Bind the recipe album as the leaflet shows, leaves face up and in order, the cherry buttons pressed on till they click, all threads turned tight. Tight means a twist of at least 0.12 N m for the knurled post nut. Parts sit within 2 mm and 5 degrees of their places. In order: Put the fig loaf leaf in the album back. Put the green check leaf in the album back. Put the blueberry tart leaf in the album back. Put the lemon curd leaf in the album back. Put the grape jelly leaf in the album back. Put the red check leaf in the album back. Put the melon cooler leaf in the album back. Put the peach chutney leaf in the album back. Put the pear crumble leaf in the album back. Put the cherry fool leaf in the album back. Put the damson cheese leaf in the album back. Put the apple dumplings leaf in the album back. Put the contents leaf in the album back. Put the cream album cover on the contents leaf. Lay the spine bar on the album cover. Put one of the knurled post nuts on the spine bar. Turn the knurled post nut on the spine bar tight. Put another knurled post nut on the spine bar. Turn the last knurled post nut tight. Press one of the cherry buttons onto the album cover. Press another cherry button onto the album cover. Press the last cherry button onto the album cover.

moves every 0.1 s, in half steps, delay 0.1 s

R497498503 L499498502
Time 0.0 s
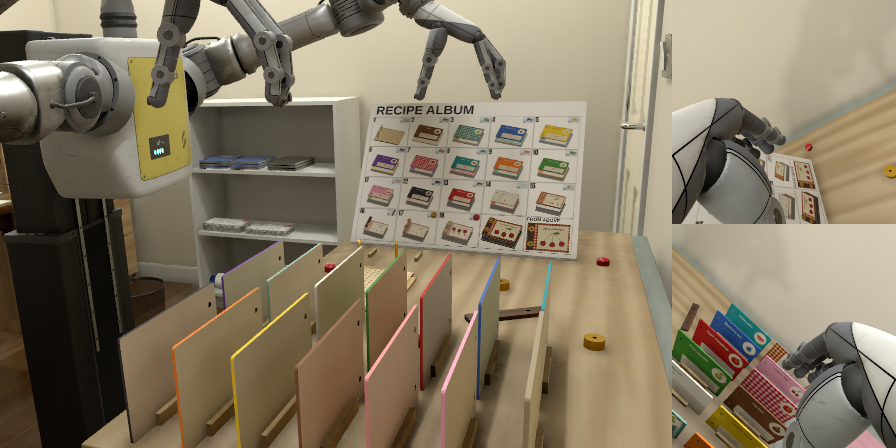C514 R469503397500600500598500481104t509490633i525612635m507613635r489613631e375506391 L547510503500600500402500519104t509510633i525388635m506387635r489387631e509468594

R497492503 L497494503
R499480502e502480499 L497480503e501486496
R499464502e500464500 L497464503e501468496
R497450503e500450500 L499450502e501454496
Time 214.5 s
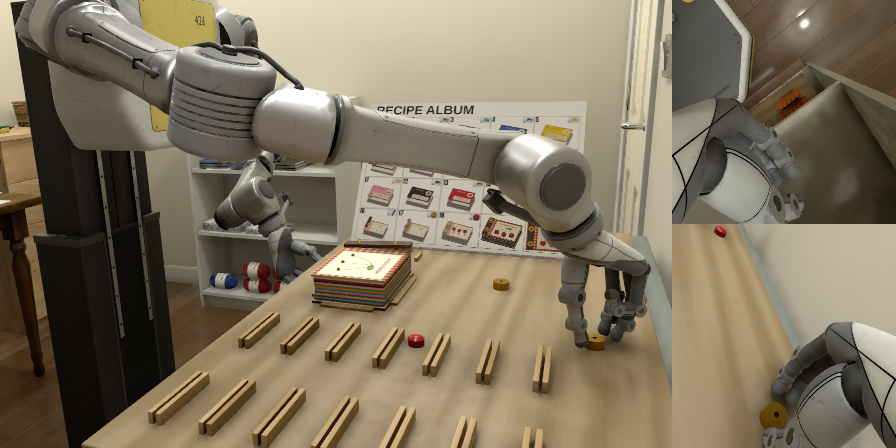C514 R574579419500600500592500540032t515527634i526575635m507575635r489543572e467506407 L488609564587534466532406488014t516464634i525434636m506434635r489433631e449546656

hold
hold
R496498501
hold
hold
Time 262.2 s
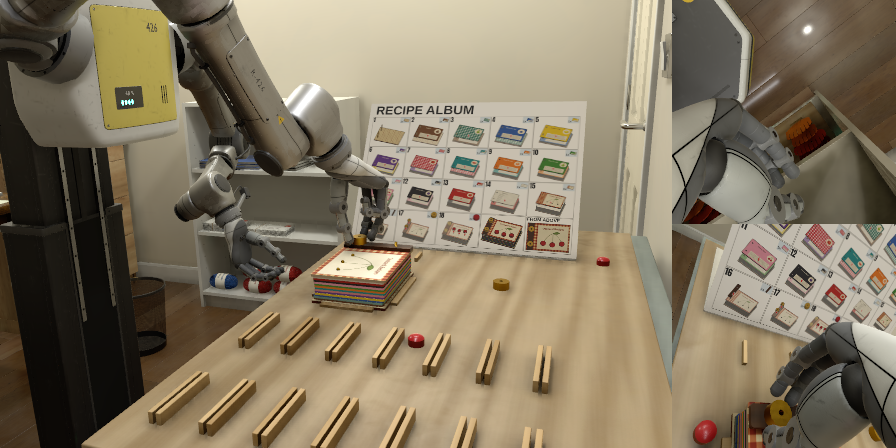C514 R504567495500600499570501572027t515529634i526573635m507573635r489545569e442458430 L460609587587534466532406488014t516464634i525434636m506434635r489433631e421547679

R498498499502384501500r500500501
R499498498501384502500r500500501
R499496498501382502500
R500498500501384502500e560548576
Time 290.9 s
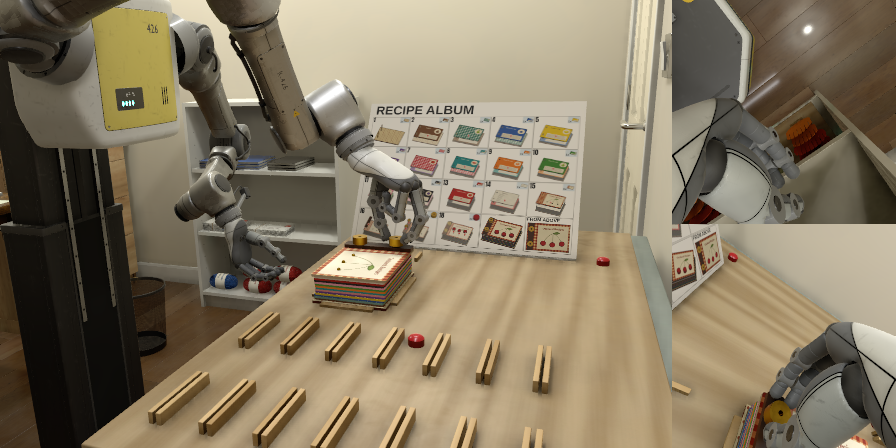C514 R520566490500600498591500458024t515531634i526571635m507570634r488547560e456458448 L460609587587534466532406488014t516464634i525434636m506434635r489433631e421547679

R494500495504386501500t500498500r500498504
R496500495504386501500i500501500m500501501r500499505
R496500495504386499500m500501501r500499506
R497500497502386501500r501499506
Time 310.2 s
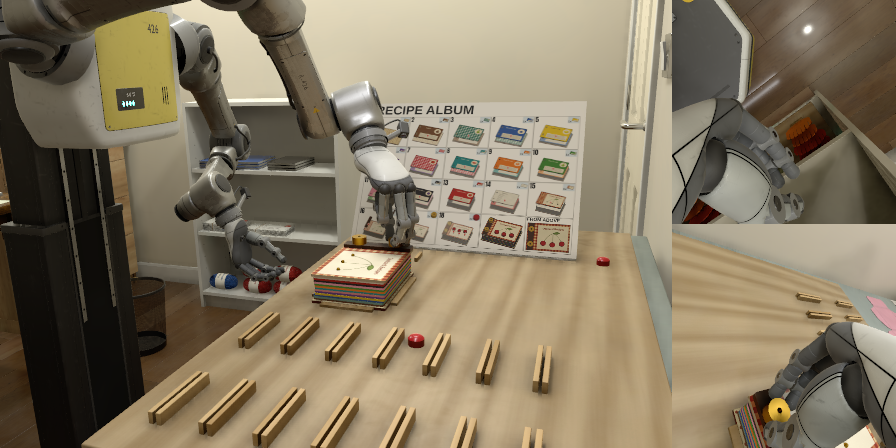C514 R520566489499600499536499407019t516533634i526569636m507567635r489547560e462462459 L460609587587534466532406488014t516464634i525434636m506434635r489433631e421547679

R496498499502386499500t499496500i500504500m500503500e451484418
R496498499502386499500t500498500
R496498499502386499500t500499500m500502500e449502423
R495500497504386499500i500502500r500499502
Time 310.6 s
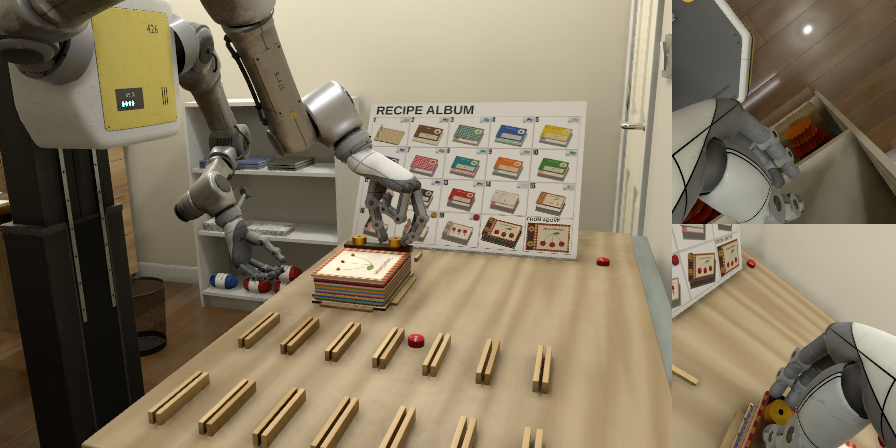C514 R520566490500600499595500469025t515530634i526572636m507570635r489547560e453458444 L460609587587534466532406488014t516464634i525434636m506434635r489433631e421547679

R496498495504386501500i500501500r500499503
R496500495502386501500t500499500m500501500r500499505
R499498496502386501500m500501501r500499506
R499498496504388501500i500499500r500499506e513524509
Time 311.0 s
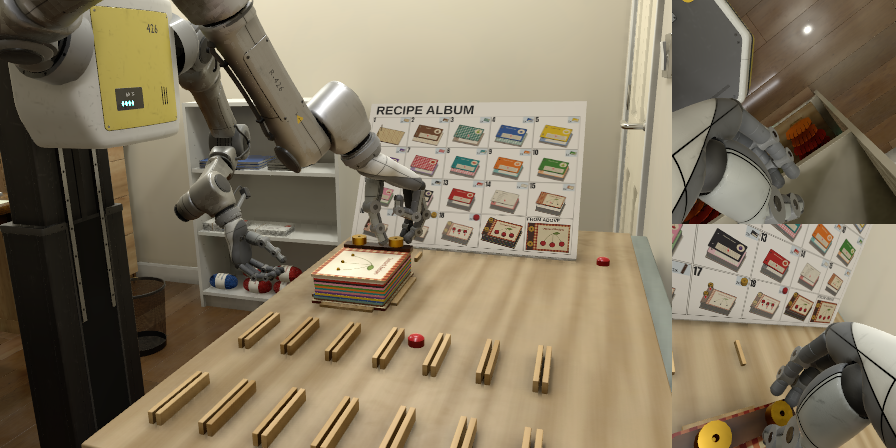C514 R519566490500600498588501547027t515530634i526574636m507572635r489546563e446459435 L460609587587534466532406488014t516464634i525434636m506434635r489433631e421547679

R499496498504388501500r500498505
R499498496502386501500
R499498498501386502500m500501500r500499502e545570547
R499500498501386502500
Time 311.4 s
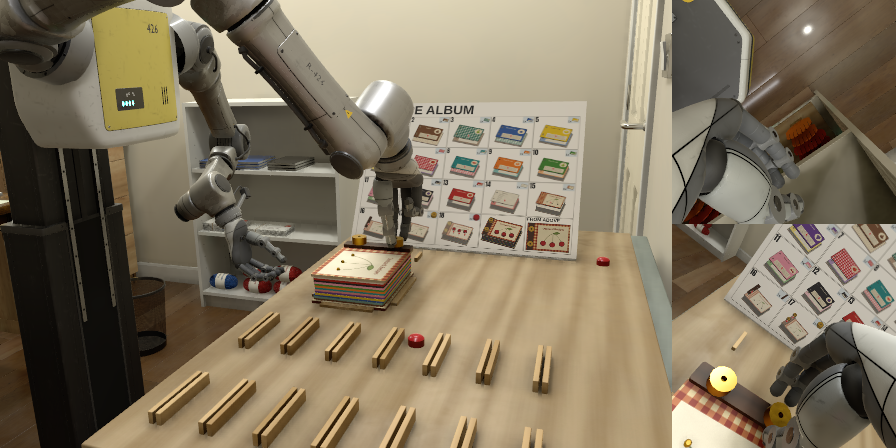C514 R519566489501600500527500596028t515529634i526573636m507572635r489544570e451464439 L460609587587534466532406488014t516464634i525434636m506434635r489433631e421547679

R499500498499388502500e553586576
R500498500499388502500
R498498501499388502500e552580608
R499498502499388502500
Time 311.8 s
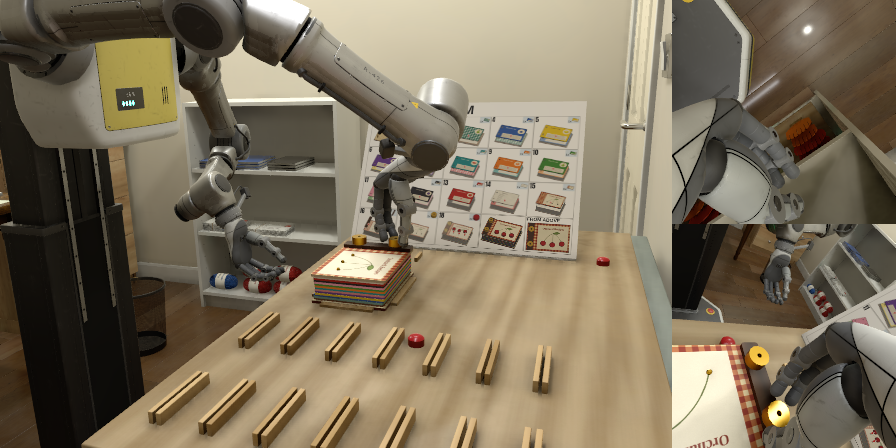C514 R519566489501600500450500586028t515529634i526573636m507573636r489543571e460479452 L460609587587534466532406488014t516464634i525434636m506434635r489433631e421547679

R497498503497416503500
R497496505497458503500
R496498501498488501500
hold
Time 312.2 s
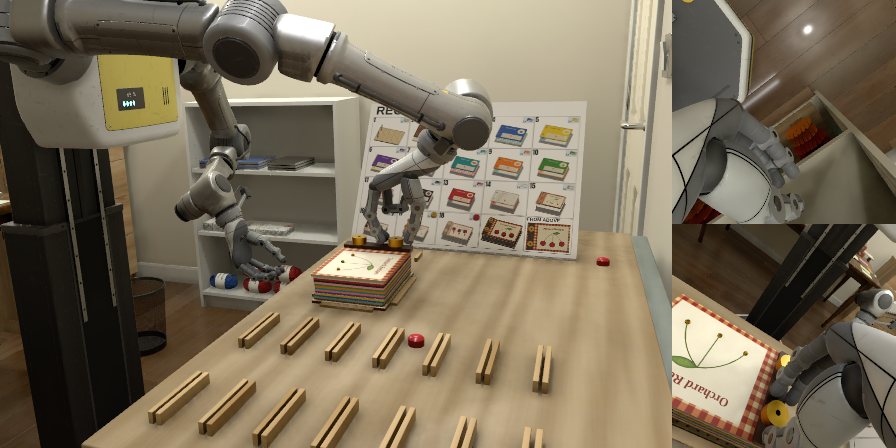C514 R520566489500600500411500545028t515529634i526573636m507573636r489543571e466487468 L460609587587534466532406488014t516464634i525434636m506434635r489433631e421547679

R498498499
hold
Rt500499500i500499500m500499500
Rt500503501i500495500m500496500
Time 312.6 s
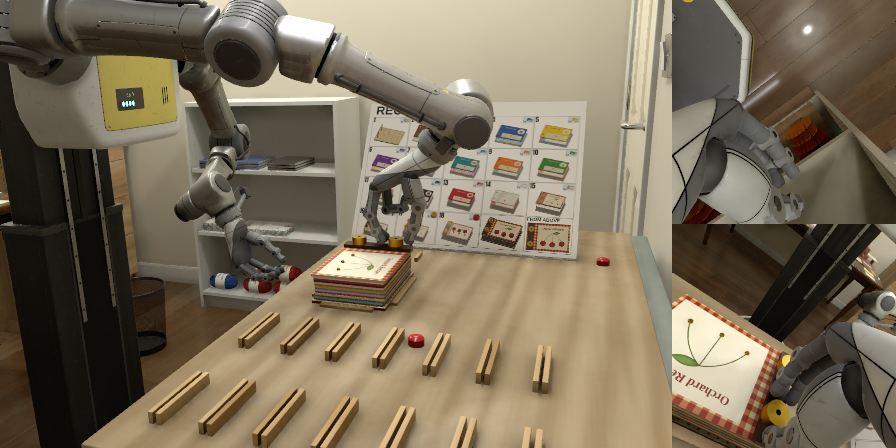C514 R520566489500600500410500544028t515529634i526573636m507573636r489543571e466487469 L460609587587534466532406488014t516464634i525434636m506434635r489433631e421547679

Rt501504501i500494500m500495500
R496498499500502500500t501505500i500494500m500495500
Rt500502500i500499500m500499500
R496498499500530500500t501508498i499497499m500498499r500500499
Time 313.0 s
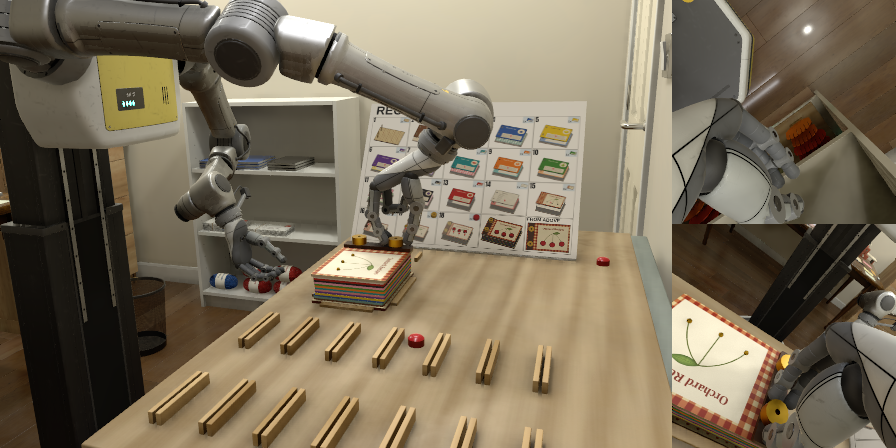C514 R520566489500600500410500545021t515531635i526567636m507569636r489543571e467487469 L460609587587534466532406488014t516464634i525434636m506434635r489433631e421547679

R495498497499572498500t501514496i498494498m500495498r500500497
R494500495499602498500t502517494i498492497m500494497
R495498497502612499500t501517495i499492497m500495498r500500497
R493496498504614499500t501516495r500500497e444460391 Le502500501
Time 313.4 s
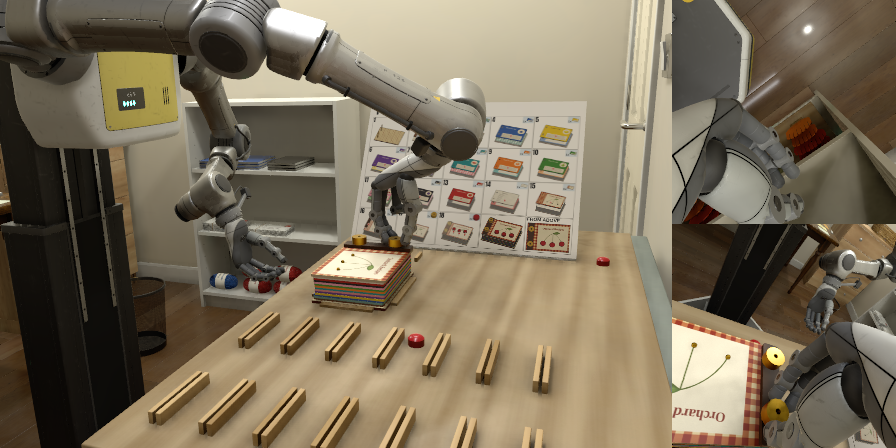C514 R520566489500600498436501577017t516533634i525567635m507565634r489543569e462483457 L460609587587534465532406488014t516464634i525434636m506434635r489433631e421547679

R494496500503614497500t501518494i499491497m500496498r500500497
R494496500501614498500t501519494i498491497r500500497
R492496500501614498500t501520494i498490497m500494498r500501497
R492496502503614497500t501520494r500501497
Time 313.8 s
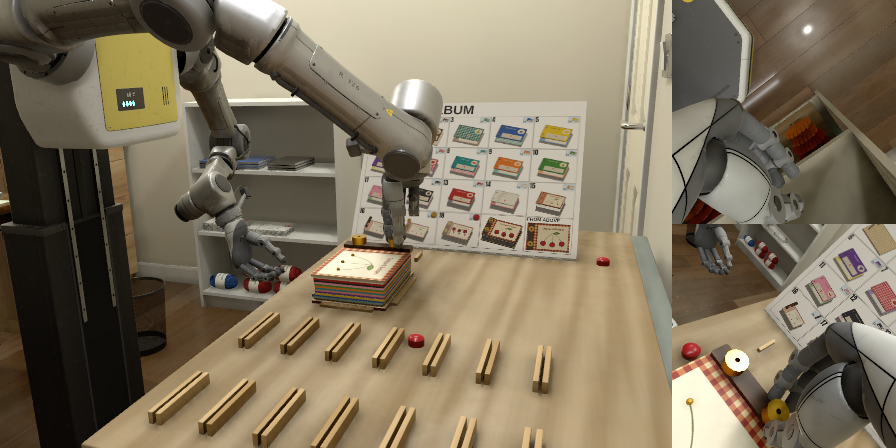C514 R520567489500600498501502600016t516533634i526566635m507565634r489543566e451474438 L460609587587534466532406488014t516464634i525434636m506434635r489433631e420547679

R493496504503614497500t501520494r500501497
R493496506504608499500t501519494r500501498
R493496506502598499500t501517495i498491498m500495498
R493496506500590500500t501515496i498492498r500501499
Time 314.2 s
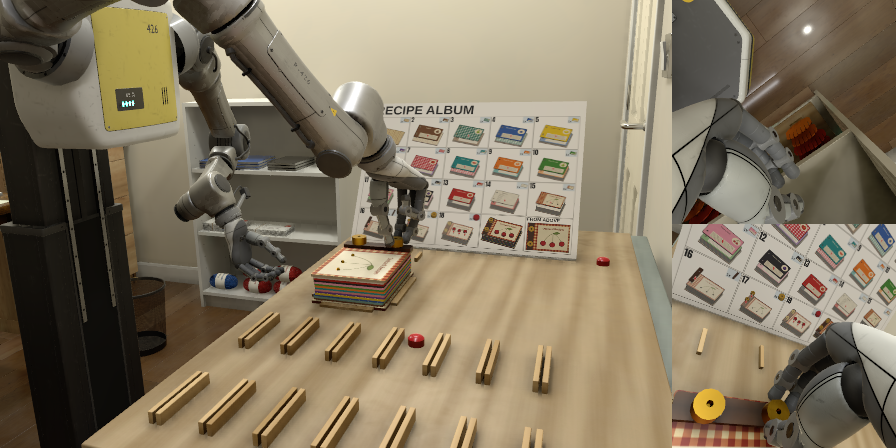C514 R520566489500600500578500562015t516534634i526566635m507565634r489545561e446461434 L460609587587534466532406488014t516464634i525434636m506434635r489433631e420547679

R495496506499584498500t500514496m500496498r499501499e535448569
R495496506498580499500t500512496i499493497m500497498e528474554
R495498506498578501500t500511497i499494498m500497499e523496537
R497498505498582501500t500510497i499495498m500497499e525522528
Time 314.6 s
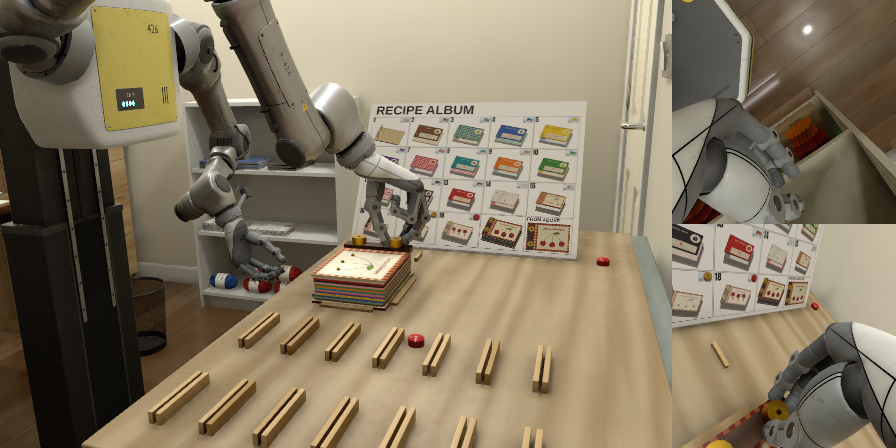C514 R520566489500600501600500507016t516533634i526566636m507565634r489546560e452450445 L460609587587534466532406488014t516464634i525434636m506434635r489433631e421547679

R497496505498588501500t500511497i499494498e525540520
R497498505498598501500t500512497m500496498
R497498505498606501500t500512497
R497498505496612501500t500511497e545520583
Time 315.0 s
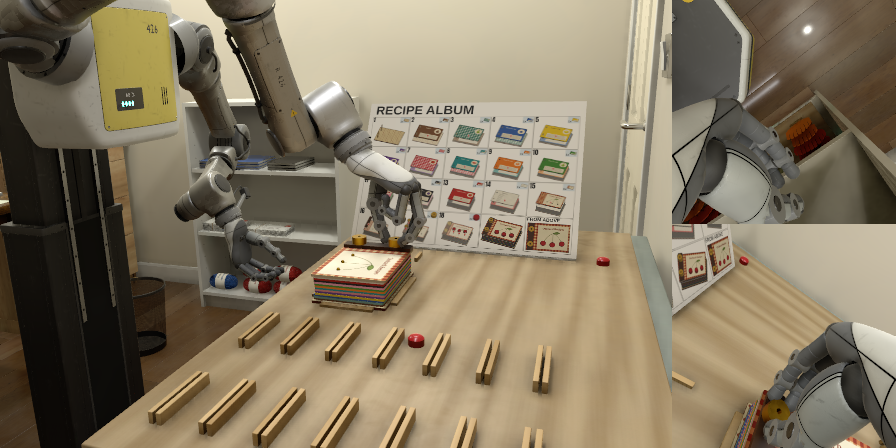C514 R519566489500600501585501447016t516534634i526566635m507566635r488546560e456456450 L460609587587534466532406488014t516464634i525434636m506434635r489433631e421547679

R497498505496612501500t500511496
R497496505496584501500t500511497i498493498
R497496503498542501500t499511497m500495498
Rt500512496i498490497m500493497
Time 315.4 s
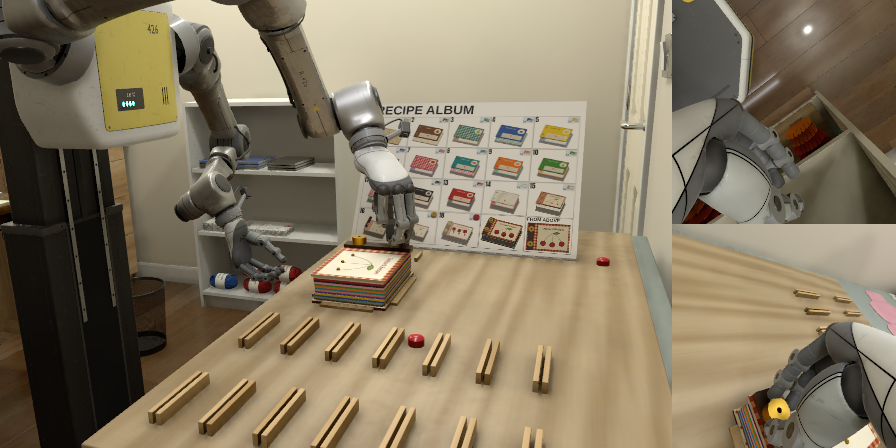C514 R519566489500600501534500406016t516535634i527567635m507567634r488546560e463461463 L460609587587534466532406488014t516464634i525434636m506434635r489433631e421547679

Rt500513496
Rt500512496
Rt500506499i499496499m500497499
Rt500499500i499500500m499500500
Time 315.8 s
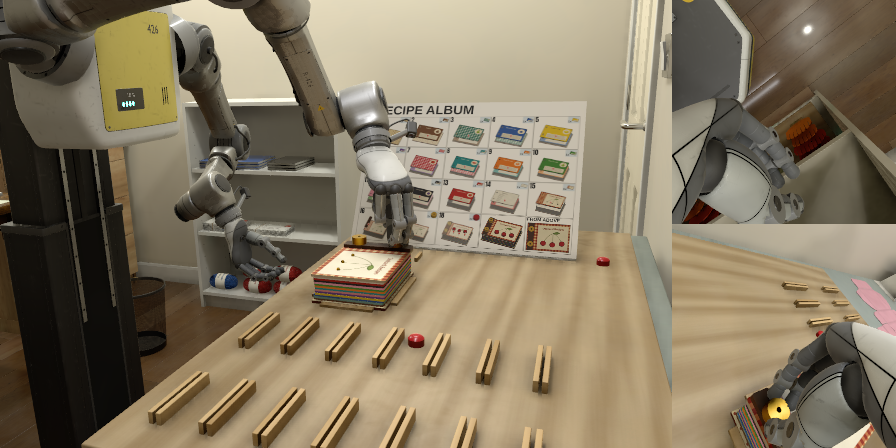C514 R519566489500600500524500403015t516535634i527567636m507567634r488546560e464461464 L460609587587534466532406488014t516464634i525434636m506434635r489433631e421547679

R498498501500472500500i500501500m500501500e495490491
R498498501500432500500t500499500
R498496499500402500500t500499500i500501500m501501500e470476440
R498498499502392499500t500498500i500502500m500501500
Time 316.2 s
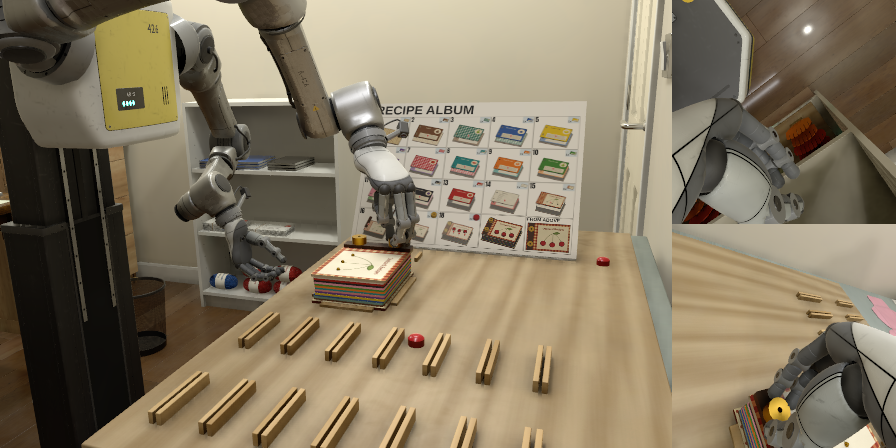C514 R519566490500600499544500410019t516534634i527569636m507569635r488546560e462459461 L460609587587534466532406488014t516464634i525434636m506434635r489433631e421547679

R496500499502390499500t499496500i500504500m500503500
R496500499502390499500m500503499e443518398
R495498497502390499500
R496498495504390499500e450512427
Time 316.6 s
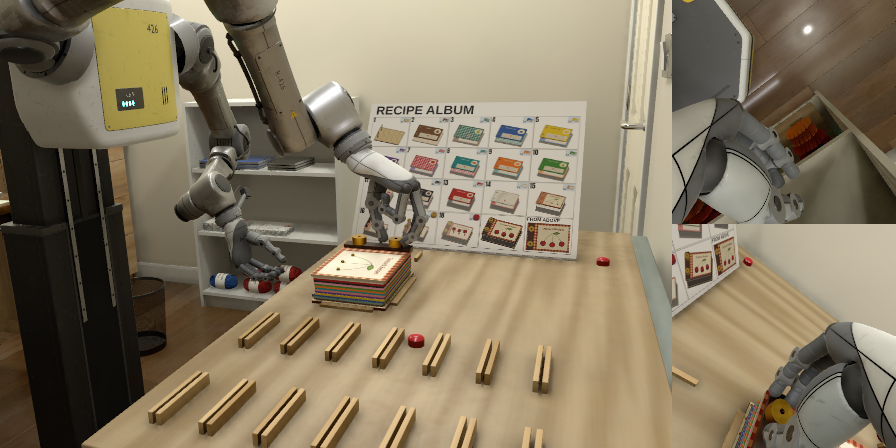C514 R519566490499600498594500466026t515530634i527572636m507572635r488546560e454458445 L460609587587534466532406488014t516464634i525434636m506434635r489433631e421547679

R498498494504390501500i499501500m500500501r500498504
R497498497502390501500t500499500i499500500r501499506
R499498496504390501500r501499506
R499498496504390501500r500499506
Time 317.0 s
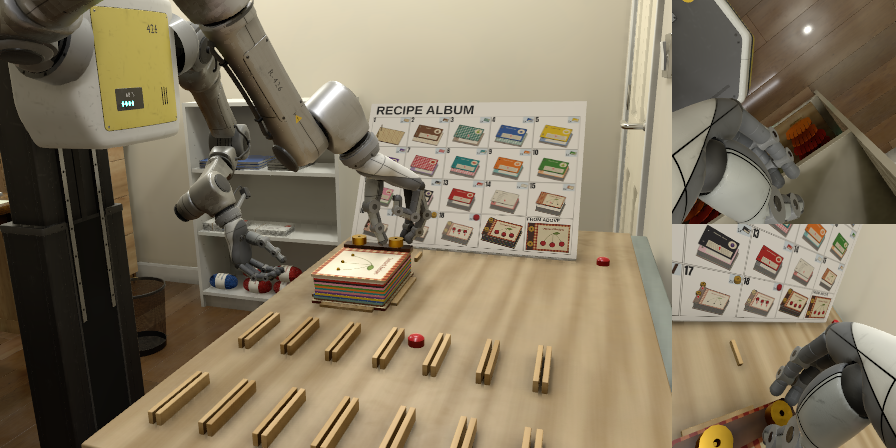C514 R519566490500600498594501533027t515530634i526573636m507573635r488545563e447458435 L460609587587534466532406488014t516464634i525434636m506434635r489433631e421547679

R501498496502390501500r500499505e525534520
R499498498502390501500
R499500498501390502500e542558544
R500498500502392501500r500500501e547572553
